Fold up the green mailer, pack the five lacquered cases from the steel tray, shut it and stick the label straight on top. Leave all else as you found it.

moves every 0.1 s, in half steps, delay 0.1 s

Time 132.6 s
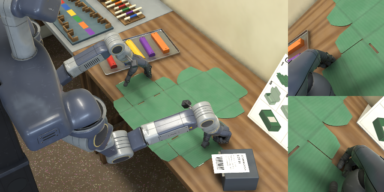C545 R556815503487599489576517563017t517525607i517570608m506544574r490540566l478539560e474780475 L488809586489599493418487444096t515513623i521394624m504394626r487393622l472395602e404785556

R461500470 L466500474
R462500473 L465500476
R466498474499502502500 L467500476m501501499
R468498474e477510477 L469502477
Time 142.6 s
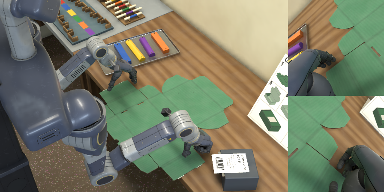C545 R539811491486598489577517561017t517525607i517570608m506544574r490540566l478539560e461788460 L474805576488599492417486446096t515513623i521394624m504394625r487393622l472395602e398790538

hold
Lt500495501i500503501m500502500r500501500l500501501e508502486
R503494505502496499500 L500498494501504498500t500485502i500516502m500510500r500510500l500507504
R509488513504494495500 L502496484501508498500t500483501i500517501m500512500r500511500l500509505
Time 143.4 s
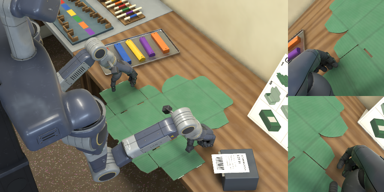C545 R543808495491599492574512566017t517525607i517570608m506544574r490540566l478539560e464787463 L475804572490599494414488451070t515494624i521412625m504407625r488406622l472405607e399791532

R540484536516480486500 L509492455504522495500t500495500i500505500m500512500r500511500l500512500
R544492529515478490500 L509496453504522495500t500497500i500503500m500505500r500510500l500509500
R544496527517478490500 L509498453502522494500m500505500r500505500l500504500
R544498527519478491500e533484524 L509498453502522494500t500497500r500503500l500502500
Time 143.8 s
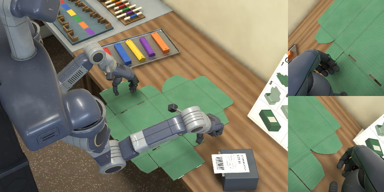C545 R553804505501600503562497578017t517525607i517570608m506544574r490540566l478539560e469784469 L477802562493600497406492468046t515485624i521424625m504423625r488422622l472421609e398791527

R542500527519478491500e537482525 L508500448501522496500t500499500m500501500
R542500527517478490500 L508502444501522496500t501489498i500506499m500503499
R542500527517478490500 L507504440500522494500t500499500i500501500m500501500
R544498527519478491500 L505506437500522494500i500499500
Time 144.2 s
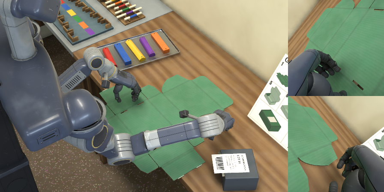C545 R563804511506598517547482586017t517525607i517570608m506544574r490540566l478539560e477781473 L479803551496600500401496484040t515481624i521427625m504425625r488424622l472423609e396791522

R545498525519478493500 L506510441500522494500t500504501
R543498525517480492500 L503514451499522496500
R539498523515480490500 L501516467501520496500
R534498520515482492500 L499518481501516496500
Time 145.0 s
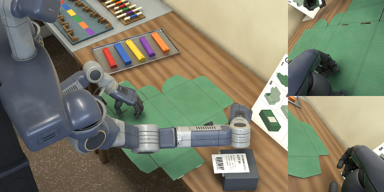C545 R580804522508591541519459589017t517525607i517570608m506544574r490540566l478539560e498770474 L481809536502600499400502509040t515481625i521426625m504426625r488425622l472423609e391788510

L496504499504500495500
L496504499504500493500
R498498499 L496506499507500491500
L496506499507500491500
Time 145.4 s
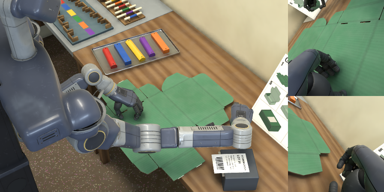C545 R580804522509591541518458589017t517525607i517570608m506544574r490540566l478539560e499769474 L481810536505600501401505509040t515481624i521426625m504426625r488425622l472423609e389787506

L496506499507498491500m500499500
L496506499507498491500t499499500
L496506499507500491500
L496506501504500493500
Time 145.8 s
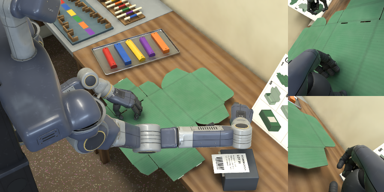C545 R580804522509591541518458589017t517525607i517570608m506544574r490540566l478539560e499769474 L481810536512599507401511509040t515481624i521426625m504426625r488425622l472423609e386784499

L496506501504500495500m499499501
hold
hold
R496498499502498499500
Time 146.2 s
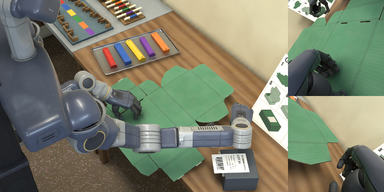C545 R580804522509591541518458589017t517525607i517570608m506544574r490540566l478539560e499769474 L480810536516598509402515510040t515481624i521425625m504426625r488425622l472423609e384782496

R494496498505494497500
R492496500506492493500
R491494504507490490500
R486494506510486488500
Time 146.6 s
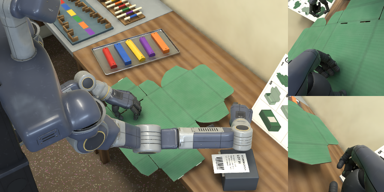C545 R579803522510589544514455588017t517525607i517570608m506544574r490540566l478539560e499770474 L480810536516598509402515510040t515481624i521425625m504426625r488425622l472423609e384782496

R485496508510484488500
R485498510510484488500
R484498514510486488500
R479502521510484488500 Lm500499500
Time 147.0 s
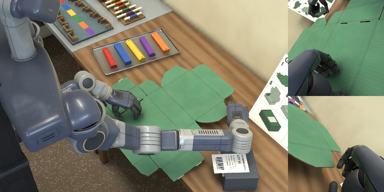C545 R577802524512585552499448585017t517525607i517570608m506544574r490540566l478539560e499770473 L480810536516598509402515510040t515481624i521425625m504426625r488425622l472423609e384782496

R475506528510484488500
R475502530507484490500
R473500528504486493500 Lm500499501
R479498523504488495500 Lt500499499
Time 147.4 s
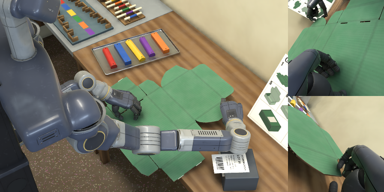C545 R572803530513580558485443581017t517525607i517570608m506544574r490540566l478539560e498770473 L480810536516598509402515510040t515481624i521425625m504426625r488425622l472423609e384782496

R482500518503490497500
R489494509499494496500
R493490502498496493500 Lt500499500m500499501
R494488498499490487500t500500499 L499504502496500505500t500497500i500501500m500501500
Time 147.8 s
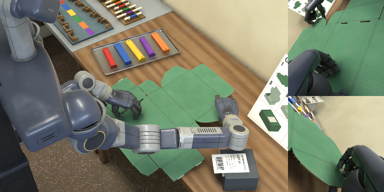C545 R569803534512579560477443579017t517524607i517570608m506544574r490540566l478539560e498770474 L480811536516598509402515510040t515481624i521426625m504426625r488425622l472423609e384782496

R490488497501484482500 L501502502493500510500t500492500i500504500m500502500
R491490495502484478500 L503502503491500516500t501487498i500507499m500504499
R488490492502484478500e498498501 L503502503490500520500t500503501i500499501m500499501
R486484492503484476500 L504502501491498524500
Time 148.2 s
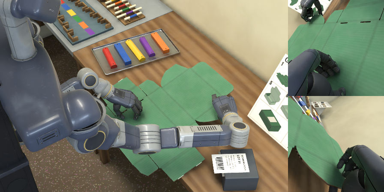C545 R568800533516577562463447576017t517524606i517570608m506544574r490540566l478539560e498770474 L481810536510599506401510510031t515474623i521429625m504428624r488425622l472423609e387785501

R483480493505484476500 L504504501493498525500i500495501m500496502
R487488494504490485500 L507506504495502517500i500494500
L510508509498506508500t500501500i500494500m500495502
L511508512499508502500i500493501m500493503
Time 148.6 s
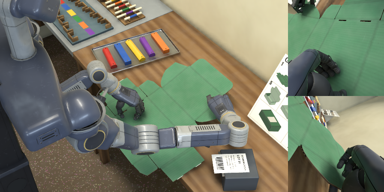C545 R565797532521573565448452570018t517524606i517570608m506544574r490540566l478539560e497771474 L482810536497600501400496509036t515480625i521430625m504429624r488425622l472423609e393790517

L513508514499508502500i500493501r500499500
L513508514i500492501m499491503r500499500
L509508511499502502500m499490503
Li500492501m499489503
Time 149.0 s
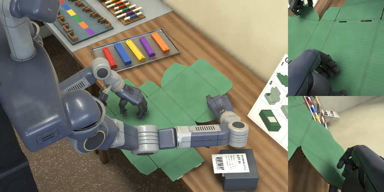C545 R565797532521572566447452570018t517524606i517570608m506544574r490540566l478539560e497771474 L485809538496600501401496515037t515481625i521428625m504430624r488425622l472423609e396791523

Rt499501500
Lm499489503
R500498500
L501510502m500489503
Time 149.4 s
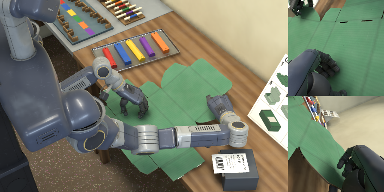C545 R565797532521572566447452570018t517524607i517570608m506544574r490540566l478539560e497771474 L485809538496600501401496516039t515481625i521425625m504428625r488425622l472423609e396791524

L507510506499494502500m500489502
R498498499500498500500 L512510510499492502500m500488502
R497492497501496498500 L518510511501490504500i499495501
R493486496502496494500 L520510512501490504500
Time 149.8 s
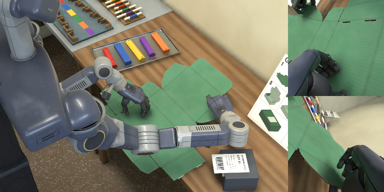C545 R565797532521572566447452570018t517524607i517570608m506544574r490540566l478539560e497770474 L487810539496600500401496513041t515481625i521424625m504425625r488425622l472423609e397791526

R489480495503494488500 L518510511499490502500i499497501
R482474491504490487500t500502499 L514508510499490502500m499495502
R479470488504490485500 Lm499497502
R475468487505490483500 Li500497500m499498502
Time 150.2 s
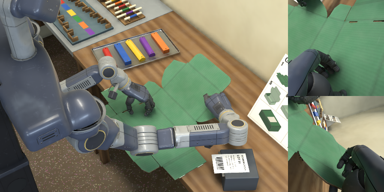C545 R563792531523569569438455565018t516524607i517570608m506544574r490540566l478539560e496771474 L491810541496600500400496506043t515481625i521424626m504421626r488425622l472423609e399791531

R473468486505488481500 L499508502501498502500
R471468484507488481500 Li500498500m499499501
R468470483507490481500t500503499 L497508503i500499500
R468472481507490481500 Li501500500m499499501
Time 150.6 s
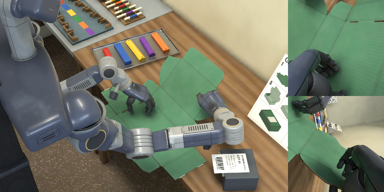C545 R557786527527562574428462558018t516524607i517570608m506544574r490540566l478539560e492774473 L491810541496600500400496506043t515481625i521423626m504423626r488425622l472423609e399791532

R468474481507490483500t501503498 Li500501500
R471478484506492487500 Lm499500501
R477484487505494489500 Li500501500
R482488491502496492500 Li500501500m500500501
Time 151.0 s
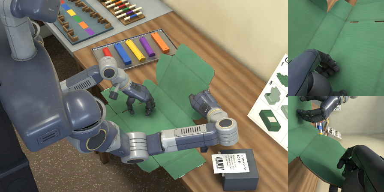C545 R551780524529555579420469551017t517525606i517570608m506544574r490540566l478539560e488777471 L491810541496600500400496506042t515481625i521424626m504424626r488425622l472423609e399791532

R489494495501498496500 Li501501500m500500501
Rt500502500 Li501501500
Li500501500m500500501
Rt499501500 L496508501
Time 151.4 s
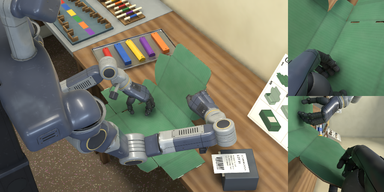C545 R549780523529553580418470550017t518525606i517570608m506544574r490540566l478539560e487778471 L491810541496600500400496506041t515481625i521425626m504425626r488425622l472423609e399791532

R496496499501500498500
R482490489504498493500e492512483 L494508500499490504500
R467484478508494488500e482522468 L490508499499482504500m499500501
R458484472509492484500e478526461 L487508494501476502500m499500500
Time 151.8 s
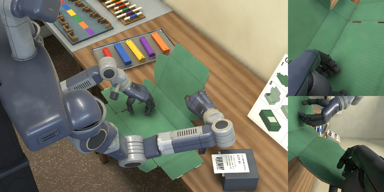C545 R547778521530551581417472548017t517524606i517570608m506544574r490540566l478539560e486779469 L491810541496600500400496501040t515481625i521426626m504426626r488425622l472423609e399791531

R456484471511490482500e476524460 L489508488501472502500i500499500m499499500
R454488470513490483500e474522459 L489508487499472502500
R454492470513490483500e472522459 L489508487499472502500
R454496470513490485500e470520458 L491508487499472504500i500496500
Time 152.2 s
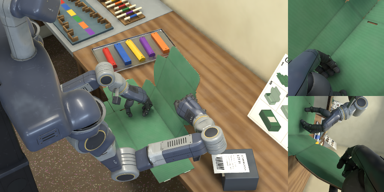C545 R538775515530539587411480540017t517524606i517570608m506544574r490540566l478539560e480785460 L489810539496600499402496482039t515481625i521428625m503425625r488425622l472423609e396791526

R454498470515490485500t500501500e468516460 L491508489499472504500
R458502472516490486500e466514467 L493506490499474502500
R460506472516490486500 L493506490499480502500i500495501
R460508474516490486500 L493506494499486502500m501499501
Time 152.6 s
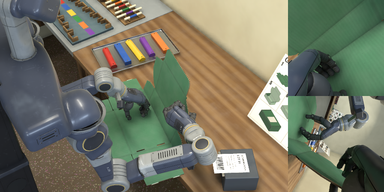C545 R529774509527526593406486531018t516524606i517570608m506544574r490540566l478539560e473789452 L488810537496600498407496463040t515481625i521427625m503426625r488425622l472423609e395791524

R461510475514492487500 L495506496499492504500
R467512478511494491500
R472512482508494492500t501502500 Li500496501
R475510485508494494500
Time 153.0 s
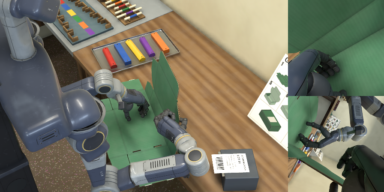C545 R521776504524515596403492525018t516524607i517570608m506544574r490540566l478539560e466790447 L488810536496600498409496459040t515481625i521427625m504426625r488425622l472423609e395791525

R479510486505496495500 Li500495501
Lm500499501
R495502496t501502499 L498508501
hold
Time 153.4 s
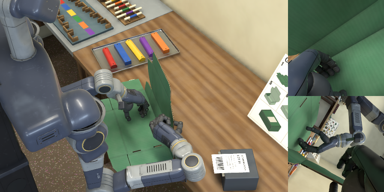C545 R518778502522511597403494522017t517524607i517570608m506544574r490540566l478539560e462791445 L488810536496600498409496459040t515481625i521427625m504426625r488425622l472423609e395791525

Li500494501
Rt501501499
L498510501
Rt501501499 L498512501i500493501
Rt501501499 L496514501m500498501
R498498499502500501500 L496516501
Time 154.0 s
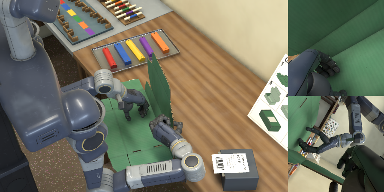C545 R517778502522511597403494522017t517524606i517570608m506544574r490540566l478539560e462791445 L488810536496600498409496459039t515481625i521427625m504426625r488425622l472423609e395791525

R488498497502498501500 Li500492501
R477498493
R469498491500496500500
R465500490502496499500 Li500491501m500497501
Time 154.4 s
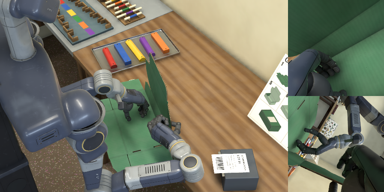C545 R515777501521510597402494521017t518524606i517570608m506544574r490540566l478539560e460791443 L488810536497600498409497459039t515481625i521427625m504426625r488425622l472423609e394791524

R467500491504496499500
R471500492t499501500
R473502492502496499500 Li500491501
R475504493502496499500
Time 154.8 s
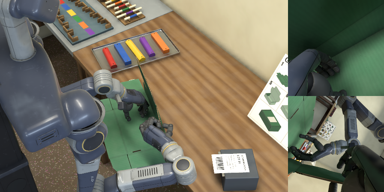C545 R508777499518509598402494519018t518524606i517570608m506544574r490540566l478539560e455791439 L488810536497600498409497459040t515481625i521427625m504426625r488425622l472423609e394791523

R481502495502496499500 Li500490501
R487500496502498499500
Rt499503499
R496498501t499503498
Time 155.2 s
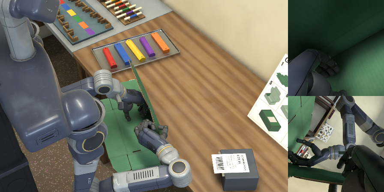C545 R504778498516506599401495516019t517523607i517570608m506544574r490540566l478539560e451791437 L488810536497600498409497459040t515481625i521427625m504426625r488425622l472423609e394791523

Rt499504498 Li500489501
hold
hold
R514496502498502501500
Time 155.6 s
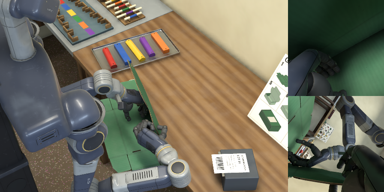C545 R504778498516506599401495516019t517523607i517570608m506544574r490540566l478539560e451791437 L488810536497600498409497459040t515481625i521427625m504426625r488425622l472423609e394791523

R527492506495506503500t500505498
R537492510495508505500
R540494513495510505500 Li499489501
R542498514493510504500
